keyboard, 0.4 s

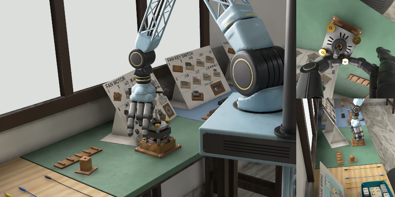R -43 606 1678, 0 100 0, -32 0 -95, 14, tips 0 -21 158, 30 98 175, 0 17 160, -30 96 176. Base. Camera 1524, -2 29 96, 100 6 0

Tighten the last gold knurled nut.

> z8 thumb 0 -8 1 index 0 1 0 middle 0 10 2 ring 0 3 -2
